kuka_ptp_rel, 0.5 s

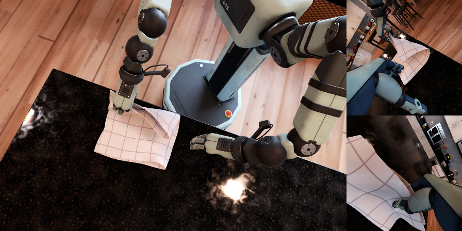R joints 112 -12 75 53 53 -8 -63, 583 154 1021, 8 -5 -100, 70 71 2, 3, tips 13 27 106, 18 43 106, 4 42 105, -10 39 101. L joints 161 18 -47 111 -50 -34 -62, 413 370 1042, 1 0 -100, -71 71 -1, 81, tips 13 10 103, 17 -89 104, 3 -89 105, -10 -90 102. Torso joints 711. Camera 664 410 1765, -25 -22 -94, -89 44 13

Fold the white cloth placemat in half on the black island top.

R: PTP_REL {A1 -1.71, A2 0.00, A3 -0.18, A4 -0.37, A5 -3.77, A6 2.34, A7 -0.19}
R: GRIP(0.0)
L: PTP_REL {A1 -0.05, A2 0.02, A3 0.04, A4 -0.06, A5 0.00, A6 0.00, A7 0.04}
L: GRIP(80.0)
